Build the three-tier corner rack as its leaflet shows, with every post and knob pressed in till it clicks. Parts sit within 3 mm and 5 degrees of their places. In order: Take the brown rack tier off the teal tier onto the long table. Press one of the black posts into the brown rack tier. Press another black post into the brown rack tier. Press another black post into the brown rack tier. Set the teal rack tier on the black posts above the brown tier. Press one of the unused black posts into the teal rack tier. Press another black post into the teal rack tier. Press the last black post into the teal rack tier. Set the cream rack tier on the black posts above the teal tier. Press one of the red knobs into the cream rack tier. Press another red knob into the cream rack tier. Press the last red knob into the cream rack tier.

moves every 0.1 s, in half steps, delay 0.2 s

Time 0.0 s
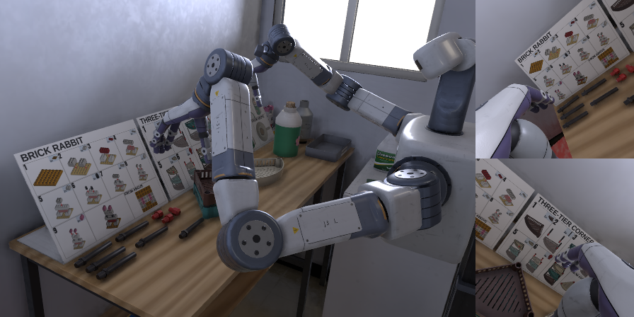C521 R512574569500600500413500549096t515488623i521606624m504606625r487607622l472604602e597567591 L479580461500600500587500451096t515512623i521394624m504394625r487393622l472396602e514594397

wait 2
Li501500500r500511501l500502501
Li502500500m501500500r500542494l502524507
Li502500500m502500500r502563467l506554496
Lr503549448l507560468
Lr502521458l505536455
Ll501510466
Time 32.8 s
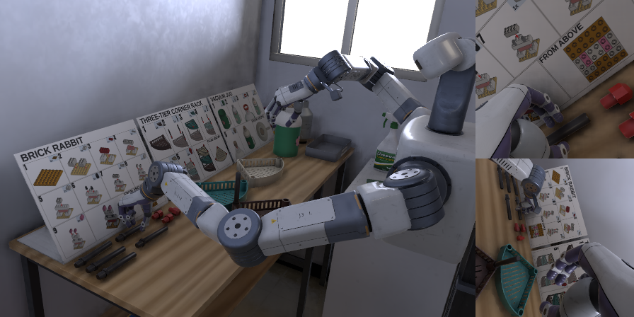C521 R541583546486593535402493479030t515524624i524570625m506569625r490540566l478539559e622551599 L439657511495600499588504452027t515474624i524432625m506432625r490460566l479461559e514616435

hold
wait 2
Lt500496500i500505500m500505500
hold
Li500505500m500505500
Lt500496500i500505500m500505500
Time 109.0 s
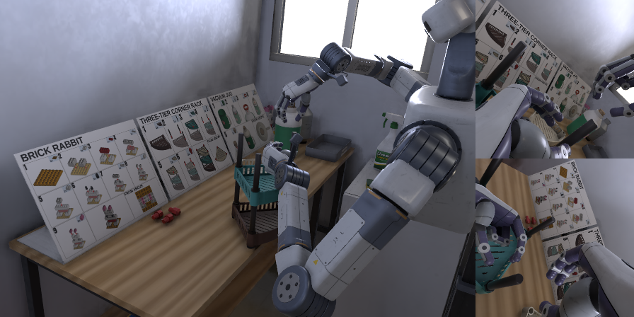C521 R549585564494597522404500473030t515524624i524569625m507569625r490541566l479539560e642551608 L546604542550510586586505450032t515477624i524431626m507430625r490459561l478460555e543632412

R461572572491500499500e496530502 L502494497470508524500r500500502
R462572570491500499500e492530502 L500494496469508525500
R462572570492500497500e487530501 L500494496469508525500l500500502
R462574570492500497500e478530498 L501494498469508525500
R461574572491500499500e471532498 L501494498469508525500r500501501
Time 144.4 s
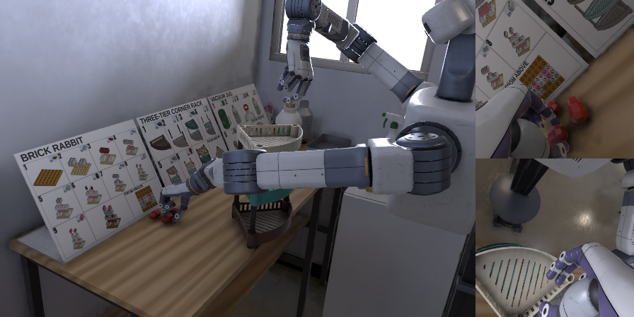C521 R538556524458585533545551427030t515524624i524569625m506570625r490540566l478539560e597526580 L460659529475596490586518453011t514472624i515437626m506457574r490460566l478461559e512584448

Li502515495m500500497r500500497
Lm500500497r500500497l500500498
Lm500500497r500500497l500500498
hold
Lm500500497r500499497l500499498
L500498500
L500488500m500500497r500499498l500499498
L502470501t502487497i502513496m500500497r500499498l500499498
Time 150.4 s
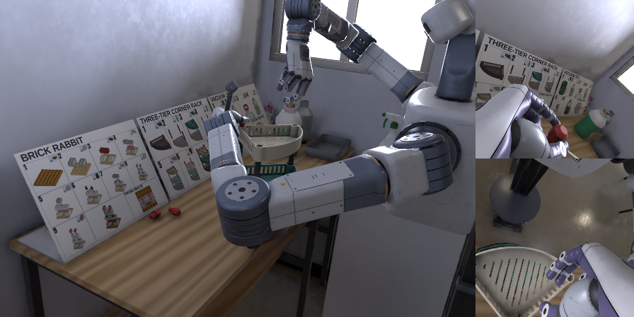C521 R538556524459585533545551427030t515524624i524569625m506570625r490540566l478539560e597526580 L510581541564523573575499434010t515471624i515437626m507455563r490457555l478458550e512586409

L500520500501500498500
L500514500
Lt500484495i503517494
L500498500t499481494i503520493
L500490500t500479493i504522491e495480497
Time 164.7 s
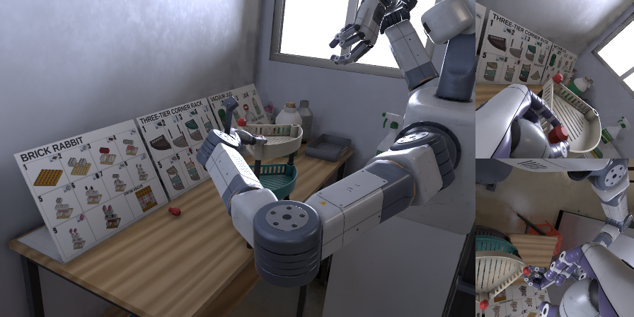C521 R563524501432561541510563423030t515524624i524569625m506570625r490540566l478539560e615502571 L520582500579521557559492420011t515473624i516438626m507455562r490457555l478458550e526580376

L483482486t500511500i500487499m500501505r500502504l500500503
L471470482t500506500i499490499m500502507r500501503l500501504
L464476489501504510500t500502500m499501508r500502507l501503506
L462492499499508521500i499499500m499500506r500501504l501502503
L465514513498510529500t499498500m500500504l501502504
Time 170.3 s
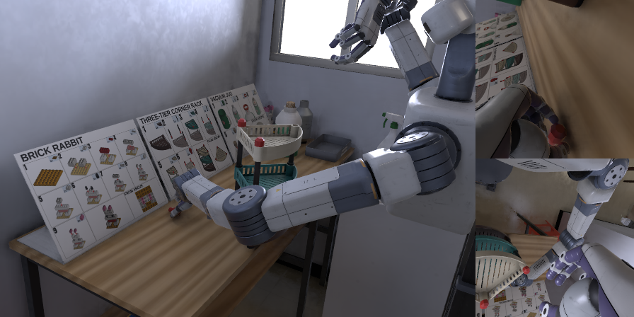C521 R564524501432561541510563423030t515524624i524569625m506570625r490540566l478539560e615502571 L466660538445579528455500411015t515474624i515432626m506457574r490460566l478461560e516602435

Lt500498499i500503499
Lt501492498i502508498m500500498r500500499l501500498
Lt501487496i502512496m500500497r500500497
Lt501485496i502513496m500500497l501500497
Lt501485496i502514496m500500497r500500497
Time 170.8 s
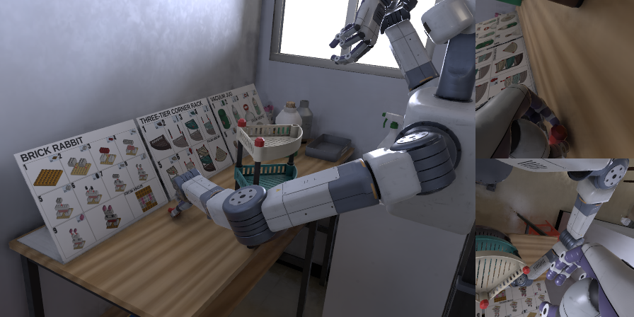C521 R564524501432561541510563423030t515524624i524569625m506570625r490540566l478539560e615502571 L466660538445579528455500411011t515472624i515436626m506457574r490460566l479461559e516602435

Lm500500497r500500497l501500497
Lm500500497r500500497
Lm500500497r500500497l500500498
Lm500500497r500499497l500500498
L502494501
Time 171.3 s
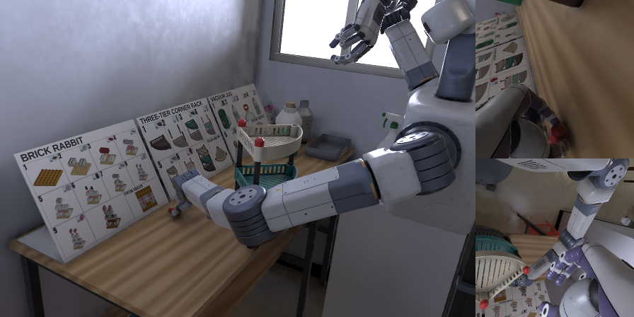C521 R564524501432561541510563423030t515524624i524569625m506570625r490540566l478539560e615502571 L465660538445579528455500411010t515471624i516437626m506456568r490460560l479461555e516602435

L503486499m500500497r500499498l500499498
L507470497
L509458494
L510454495m500499498r499499499l500499499e487472480
L509462494e488472482
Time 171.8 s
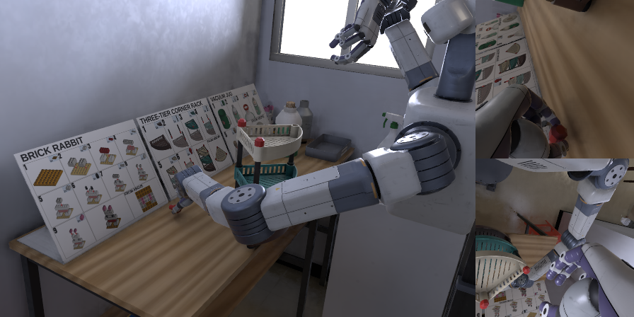C521 R563524501432561541510563423030t515524624i524569625m506570625r490540566l478539560e615502571 L466657538445579528455500411010t515471624i516437626m507456564r490459557l479460552e515600433

L506478499e494486491
Lr500498499l500499499
hold
L500498500
L502496501t502482495i502517494
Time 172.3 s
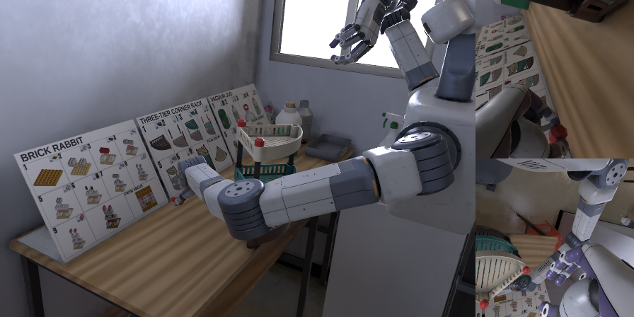C521 R564524501432561541510563423030t515524624i524569625m506570625r490540566l478539560e615502571 L468649537445579528455500411010t515471624i516437626m507455562r490457556l478459551e513596430

L505478503500500493500t503474490i504525489m500500501l500500501
L512456508497500486500t503472490i504527489
L521428516497500479500t503471489i505527489
L529410521497500472500l501500500
L530396520496498466500
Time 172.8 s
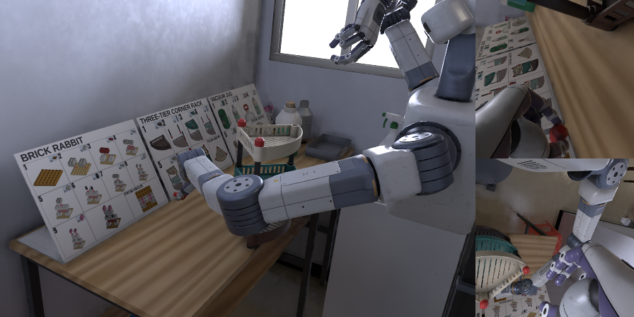C521 R563524501432561541510563423030t515524624i524569625m506570625r490540566l478539560e615502571 L470643538451583527455502411009t515470624i521438626m507455563r490457556l478458551e513594430

L530392520494498465500e489442528
L531390522496498466500
L531392525496498466500
L530394524497500465500
L530392524495500463500
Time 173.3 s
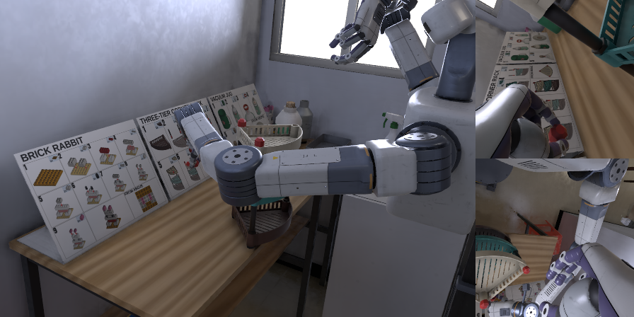C521 R564524501432561541510563423030t515524624i524569625m506570625r490540566l478539560e615502571 L479615544477594523459512410009t515470624i515437625m507455563r490457556l478458551e510581437

L530394524494498465500e507444552
L533394523496498466500e508440550
L539400520494500465500
L546408520491500463500
L561420520486502462500
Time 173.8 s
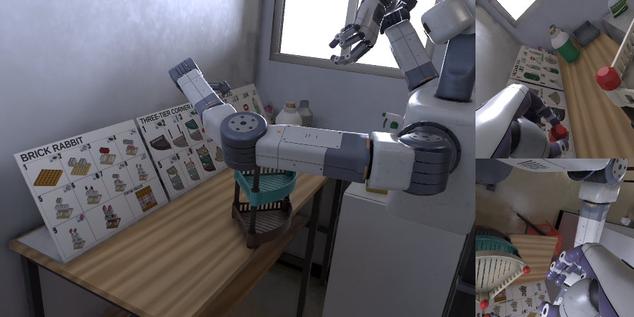C521 R563524501432561541510563423030t515524624i524569625m506570625r490540566l478539560e615502571 L489587550508598519465521409009t515470624i515437625m507455563r490457556l478458551e511567450

L570436517482502465500
L580456513481504466500
L584472509480506468500
L589488505477508469500e510500521
L593498503475508469500e508508517
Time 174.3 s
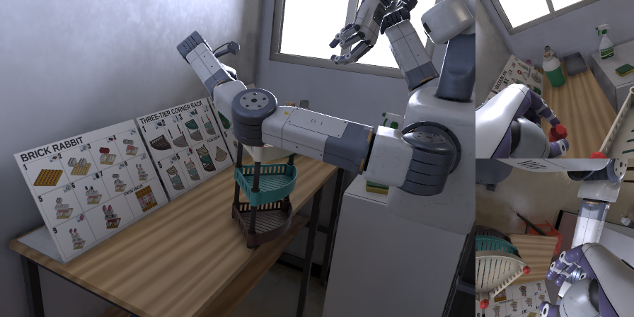C521 R564524501432561541510563423030t515524624i524569625m506570625r490540566l478539560e615502571 L508570554539592505470518407009t515470624i515437625m507455563r490457556l478458551e516558462

L596504502475510469500e508516517
L598504504476510470500e508520517
L598504504476510470500
L594504501475508472500
L582504503479506474500
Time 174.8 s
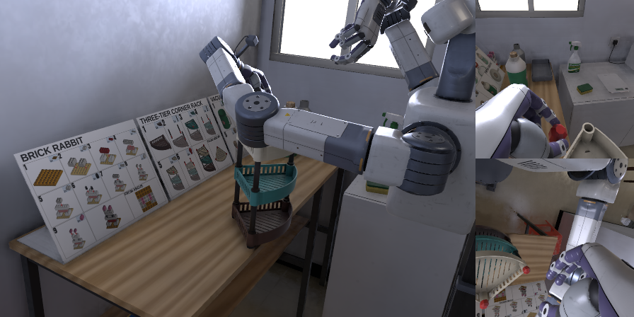C521 R563524501432561541510563423030t515524624i524569625m506570625r490540566l478539560e615502571 L534569554562577482465506406009t515470624i515437625m507455563r490457556l478458551e518560467

L563508502482506479500
L539516502490504486500
L522526500
L506530499499500497500
L501530498
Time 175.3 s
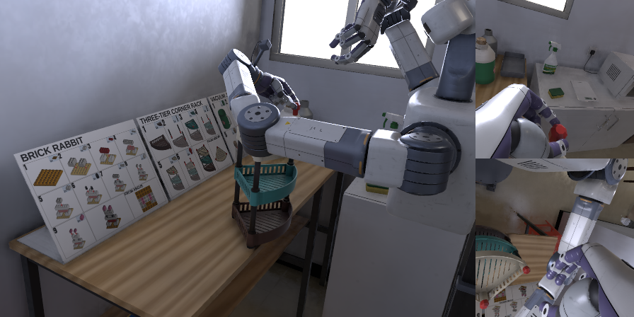C521 R564524501432561541510563423030t515524624i524569625m506570625r490540566l478539560e615502571 L551571554573560468461499408009t515470624i515437625m507455563r490457556l478458551e520567471

L500518500
hold
L500500500
hold
L498500499499500502500
L500504500500500504500e498490496
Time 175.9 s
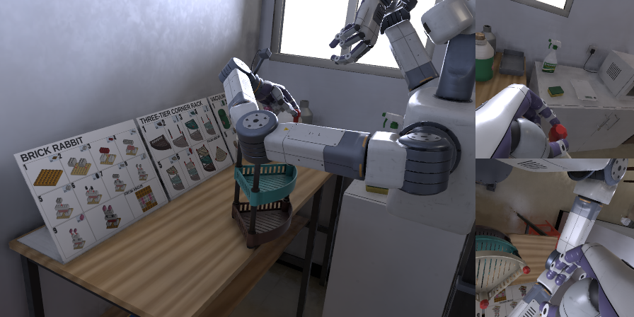C521 R564524501432561541510563423030t515524624i524569625m506570625r490540566l478539560e615502571 L552576553573560468461499408009t515470624i515437625m507455563r490457556l478458551e520571470

L503508499503500507500
L504512500
L503512499502500504500
L500512500
L500512500
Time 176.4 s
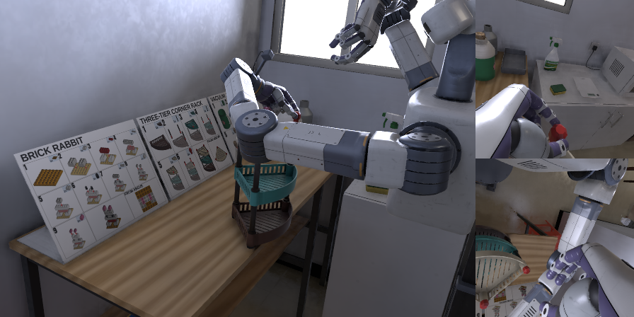C521 R564524501432561541510563423030t515524624i524569625m506570625r490540566l478539560e615502571 L552578553571563469461498408009t515470624i515437625m507455563r490457556l478458551e519571469

L500508500
hold
hold
L500508500
L500518500
L500524500
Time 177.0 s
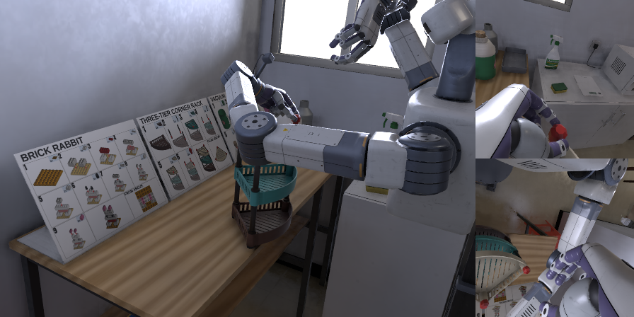C521 R563524501432561541510563423030t515524624i524569625m506570625r490540566l478539560e615502571 L552580553571564469461498408009t515470624i515437625m507455563r490457556l478458551e519572469

L498522499499500497500
L498514499
L500508500
L500498500499500502500
L500490500
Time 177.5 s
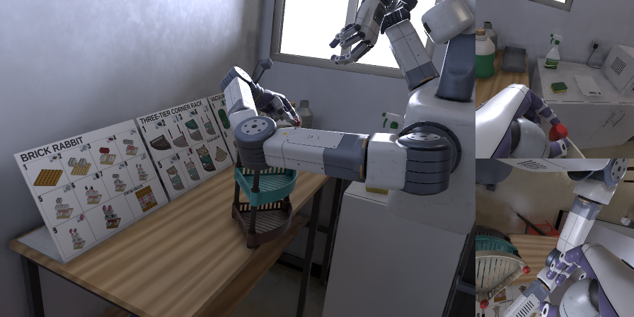C521 R564524500432561541510563423030t515524624i524569625m506570625r490540566l478539560e615502571 L552583553572563469461499408009t517470624i516437625m507455563r490457556l478458551e519574469

L500490500
hold
hold
hold
L500502500t503478492i503521492m500500499
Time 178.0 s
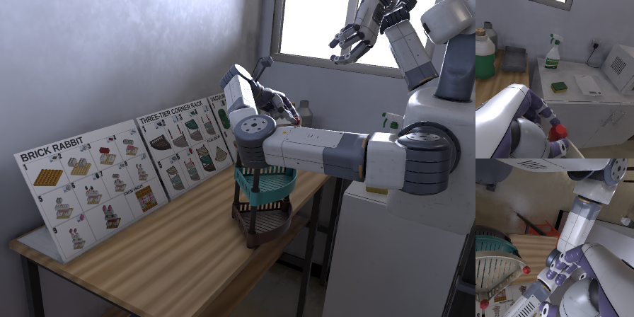C521 R563524501432561541510563423030t515524624i524569625m506570625r490540566l478539560e615502571 L552582553571563469461498408009t515470624i515437625m507455563r490457556l478458551e519574469

L500504500t501492498i501507498m500500499
L499502502t500501500i500499500m500500501
L496494502t500503500i500497500m500500501
L488478504t500505500i500496500
L480460506t500513500i500487500m500500502r500502503l501502502
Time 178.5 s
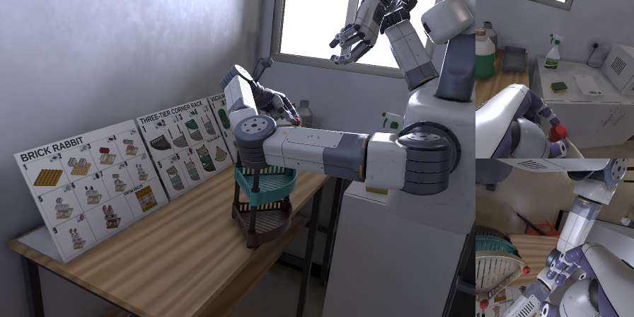C521 R563524501432561541510563423030t515524624i524569625m506570625r490540566l478539560e615502571 L552582553571563469461499408011t515471624i515436626m507455563r490457556l478458551e519574469

L483448494t500510500m500501507r500501503l501503503e498460503
L495442475i500493500m500502508r500502506l500501504
L506446447t500501500m500501507r500501503l500501504
L517452430
L515462436m500499502r500500502
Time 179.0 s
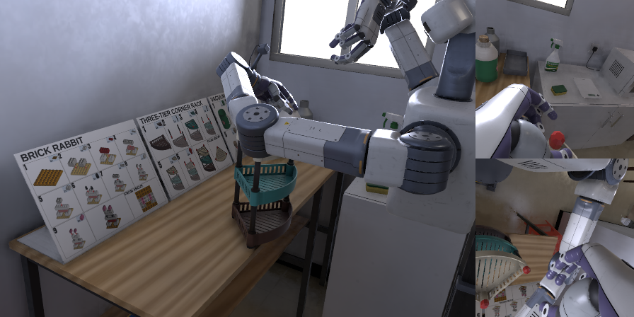C521 R564524501432561541510563423030t515524624i524569625m506570625r490540566l478539560e615502571 L549572552571563469461498408029t515483624i515423626m507457570r490458560l479461554e519567469

L510472454l501500502
L507486478r500500502
Lr500500502l500500502
Lr500500502
hold
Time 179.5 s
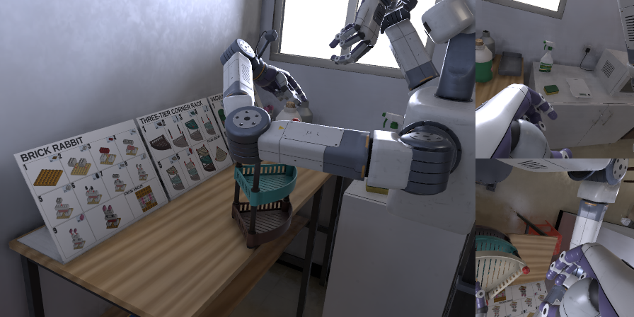C521 R563524500432561541510563423030t515524624i524569625m506570625r490540566l478539560e615502572 L552563538571563469461499408029t515483624i515423626m507456574r490459563l479461558e513566457

Lr500501501
Lr500501501
hold
hold
hold
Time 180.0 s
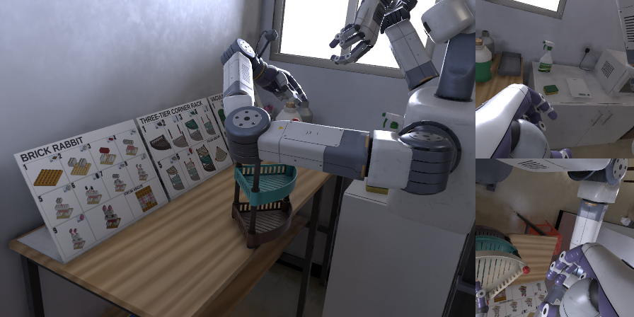C521 R563524500432561541510563423030t515524624i524569625m506570625r490540566l478539560e615502571 L552563538571563469461498408029t515483624i515423626m507456574r490460566l478461559e513566457

hold
hold
hold
hold
hold
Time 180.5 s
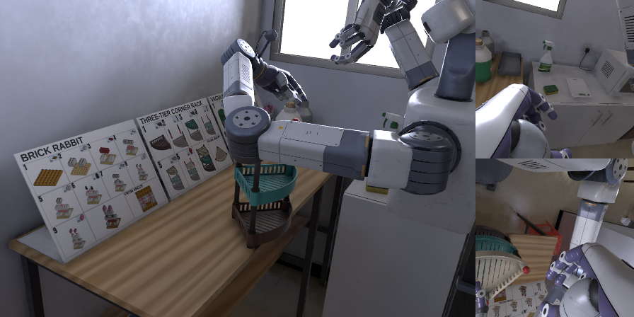C521 R563524501432561541510563423030t515524624i524569625m506570625r490540566l478539560e615502571 L552563539571563469461498408029t515483624i515423626m507456574r490460566l478461559e513566457

hold
hold
hold
hold
hold
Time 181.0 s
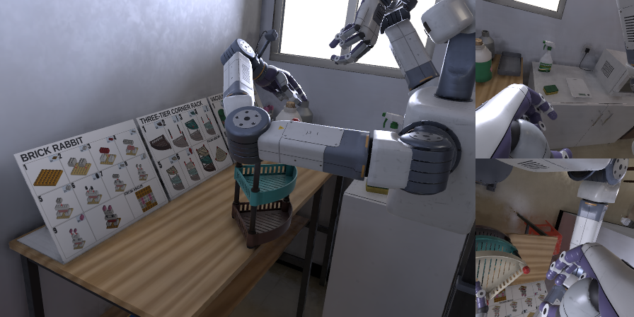C521 R564524501432561541510563423030t515524624i524569625m506570625r490540566l478539560e615502571 L552563539571563469461498408029t515483624i515423626m507456574r490460566l478461559e513566457

done
